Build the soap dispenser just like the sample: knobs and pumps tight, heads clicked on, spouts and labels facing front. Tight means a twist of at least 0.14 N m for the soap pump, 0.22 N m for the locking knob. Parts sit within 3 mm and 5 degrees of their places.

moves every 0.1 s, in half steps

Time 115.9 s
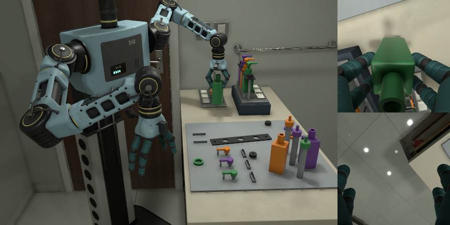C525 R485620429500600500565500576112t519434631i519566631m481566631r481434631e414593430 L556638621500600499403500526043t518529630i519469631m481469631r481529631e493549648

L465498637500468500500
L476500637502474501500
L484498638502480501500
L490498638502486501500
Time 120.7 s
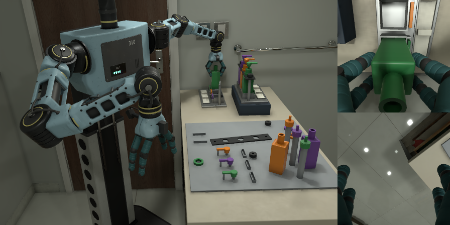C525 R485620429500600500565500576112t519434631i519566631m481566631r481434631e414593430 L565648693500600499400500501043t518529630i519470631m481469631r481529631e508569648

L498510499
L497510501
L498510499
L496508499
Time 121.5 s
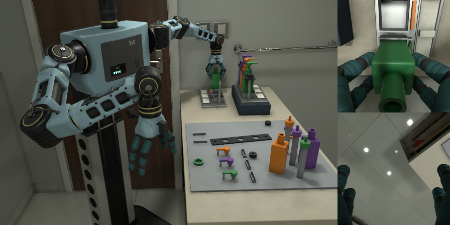C525 R485620429500600500565500576112t519434631i519566631m481566631r481434631e414593430 L565653693500600499400500501043t518529630i519470631m481469631r481529631e509571647

hold
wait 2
L497502501t500488497i500521494m500521494r500480494
Lt500498500i500504500m500504500r500497500
Lt500502500i500498500m500498500r500502500
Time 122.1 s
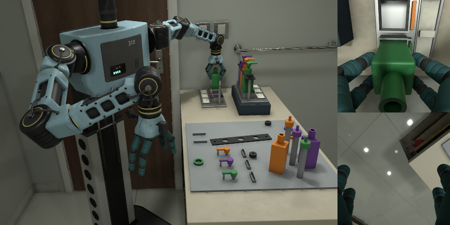C525 R485620429500600500565500576112t519434631i519566631m481566631r481434631e414593430 L565653693500600500400500501044t518530630i519469631m481469631r481530631e509571647

Lt500504500i500496500m500496500r500504500
Lt500508500i500493500m500493500r500508500
Lt500512500i500488500m500488500r500512500
Lt500509500i500491500m500492500r500509500
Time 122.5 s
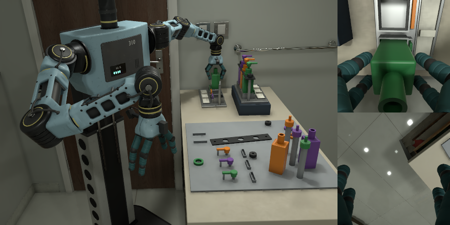C525 R485620429500600500565500576112t519434631i519566631m481566631r481434631e414593430 L565653693500600500400500501055t518536631i519464631m481464631r481535631e509571647

Lt500504500i500495500
Li500499500m500499500
hold
hold
hold
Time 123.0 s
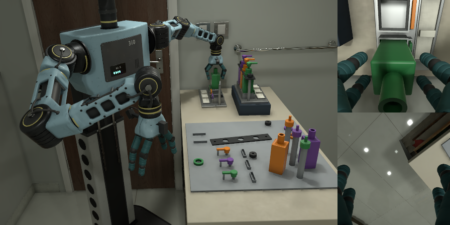C525 R485620429500600500565500576112t519434631i519566631m481566631r481434631e414593430 L565653693500600500400500501068t518542631i519458631m481458631r481542631e509571647

L498480499
L497458501
L496426500
L495404496
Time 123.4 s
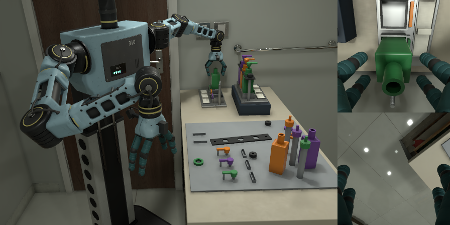C525 R485620429500600500565500576112t519434631i519566631m481566631r481434631e414593430 L565646693500600500400500501068t518542631i519458631m481458631r481542631e508568648

L497398471500508500500
L500408440500516500500
L506438403500526500500
L508468376498534499500
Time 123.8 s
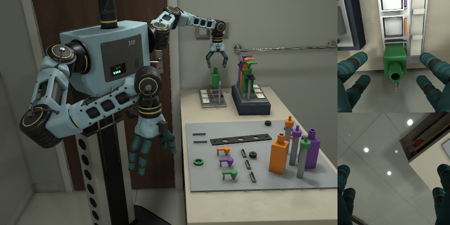C525 R485620429500600500565500576112t519434631i519566631m481566631r481434631e414593430 L566632683500600501401500510068t518542631i519458631m481458631r481542631e500559650

L508490361498538499500
L504500355498540499500
L501500352497540501500
L499498351497540501500
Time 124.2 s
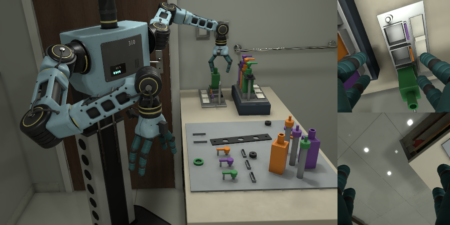C525 R485620429500600500565500576112t519434631i519566631m481566631r481434631e414593430 L567632658500600501406500533068t518542631i519458631m481458631r481542631e494554650

L499496351498540499500
L502496354501540498500
L506498356503542497500
L509498357503544497500
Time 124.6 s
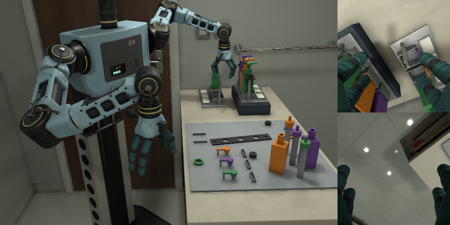C525 R485620429500600500565500576112t519434631i519566631m481566631r481434631e414593430 L568631634501600503416500554068t518542631i519458631m481458631r481542631e495552649

L509500357503546497500
L509500359501546496500
L509502359502548494500
L508500361502548494500
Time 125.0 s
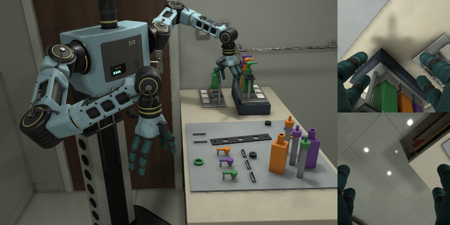C525 R485620429500600500565500576112t519434631i519566631m481566631r481434631e414593430 L570632610504600505434499575068t518542631i519458631m481458631r481542631e504553647

L507500363502548494500
L508500366502548494500
L508498366502550494500
L510498366500550494500
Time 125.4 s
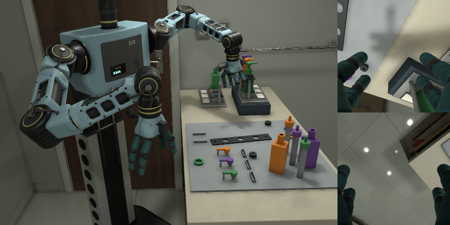C525 R485620429500600500565500576112t519434631i519566631m481566631r481434631e414593430 L572632587509600505458499591068t518542631i519458631m481458631r481542631e517557643

L509496368500548494500
L509498368501548492500
L509496368501548492500
L509496368499548491500
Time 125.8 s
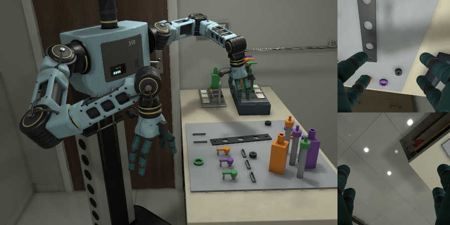C525 R485620429500600500565500576112t519434631i519566631m481566631r481434631e414593430 L574632568513599503481499598068t518542631i519458631m481458631r481542631e532566634

L511496369499548493500
L513496370499548493500e567544413
L514496368499548493500
L517498365497548490500
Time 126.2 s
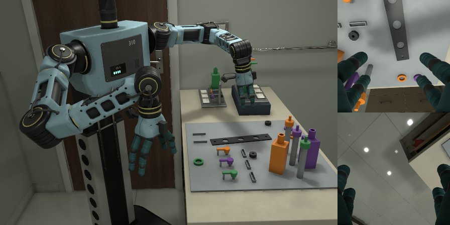C525 R485620429500600500565500576112t519434631i519566631m481566631r481434631e414593430 L576631545516599499509499600068t518542631i519458631m481458631r481542631e544574619

L522500363497546490500
L528502360497542492500
L534500365497538492500
L539498369495534491500
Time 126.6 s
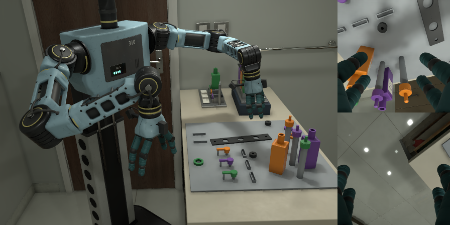C525 R485620429500600500565500576112t519434631i519566631m481566631r481434631e414593430 L582631519519598493537500593068t518542631i519458631m481458631r481542631e551580600

L544500373495532491500
L547502377495530491500
L548508386496526494500
L544516401498522495500
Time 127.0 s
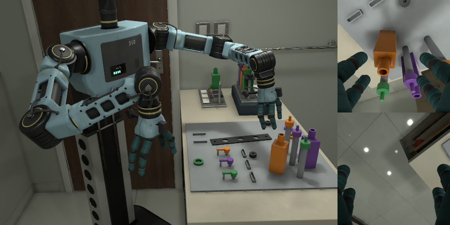C525 R485620429500600500565500576112t519434631i519566631m481566631r481434631e414593430 L589632500520597488551500586068t518542631i519458631m481458631r481542631e553582580

L532532431497514497500
L521540463
L511534489
hold
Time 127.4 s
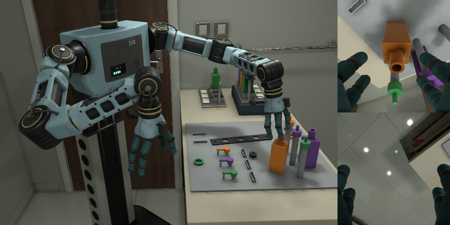C525 R484620429500600500565500576112t519434631i519566631m481566631r481434631e413593430 L593638490520597486556500583068t518542631i519458631m481458631r481542631e551584569

hold
hold
hold
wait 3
L499498504
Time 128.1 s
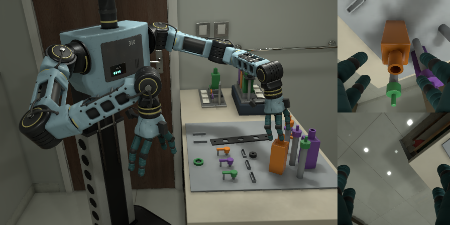C525 R485620429500600500565500576112t519434631i519566631m481566631r481434631e413593430 L593639491521597486556500583068t518542631i519458631m481458631r481542631e551584569

L500498506
hold
L499500504
hold
hold
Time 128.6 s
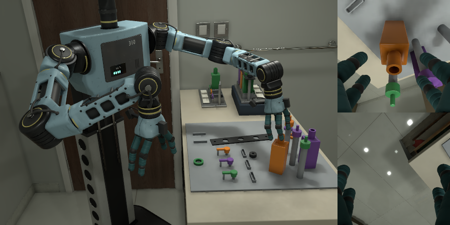C525 R485620429500600500565500576112t519434631i519566631m481566631r481434631e413593430 L594639491521597486556500583068t518542631i519458631m481458631r481542631e551584570

hold
L497500501t500497500i500504500m500503500r500496500
L499504502t500491500i500512500m500512500r500488500
L499510502t500496500i500505500m500505500r500495500
L499512502t500501500i500499500m500500499r500501500
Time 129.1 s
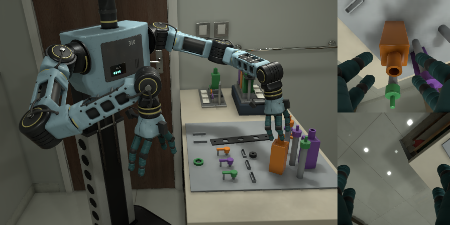C525 R485620429500600500565500576112t519434631i519566631m481566631r481434631e413593430 L594640491521597486556500583055t518536631i519465631m481464631r481535631e551585570

L500512500i500496500m500496500
L502512501
L502512501
L501514503
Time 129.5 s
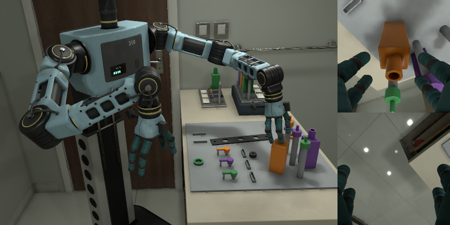C525 R485620429500600500565500576112t519434631i519566631m481566631r481434631e413593430 L594642491521597486556500583062t518540631i519461631m481461631r481539631e551585569

L499514502
L499514502
L499512502
L499512502e499498493
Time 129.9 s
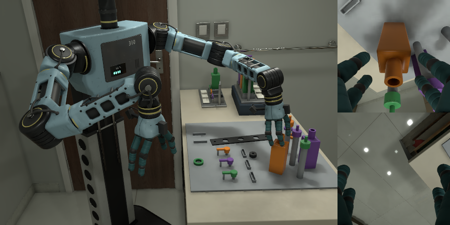C525 R485620429500600500565500576112t519434631i519566631m481566631r481434631e413593430 L594645491521597486556500583062t518540631i519461631m481460631r481539631e550586569

L499512502
L499512502
L497514501
L497512501
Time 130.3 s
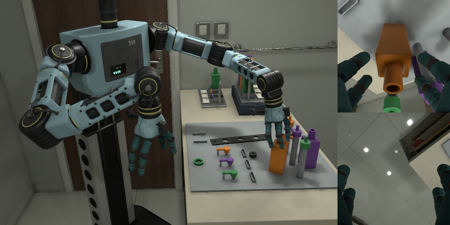C525 R485620429500600500565500576112t519434631i519566631m481566631r481434631e413593430 L595647491521597486556500583062t518540631i519461631m481460631r481539631e550586568

L498512499
L500512500
L500512500
L499512502
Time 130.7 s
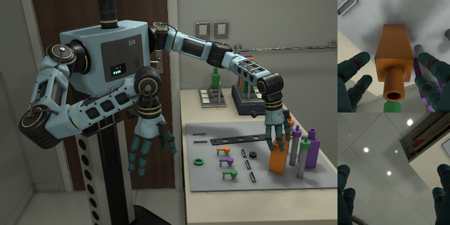C525 R485620429500600500565500576112t519434631i519566631m481566631r481434631e413593430 L595650490521597486556500583062t518540631i519461631m481460631r481539631e550587567

L499512502
L499512502
L499510502
hold
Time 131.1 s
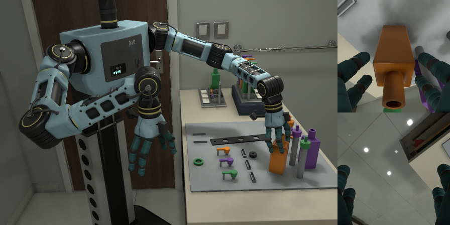C525 R485620429500600500565500576112t519434631i519566631m481566631r481434631e413593430 L595652490521597486556500583062t518540631i519461631m481460631r481539631e549588567

hold
hold
Lt500495500i500505500m500505500r500495500
hold
Lt500495500i500505500r500495500
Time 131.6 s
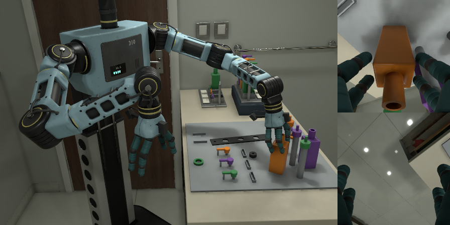C525 R485620429500600500565500576112t519434631i519566631m481566631r481434631e413593430 L595652490521597486556500583055t518536631i519464631m481464631r481536631e549588567

Lt500495500i500505500m500505500r500495500
Lt500495500i500505500m500505500r500495500
Lt500495500i500505500m500505500r500495500
Lt500500501i500505500m500505500r500495500
Lt500498500i500504499m500504499
Lt500489498i500517496m500517496r500483496
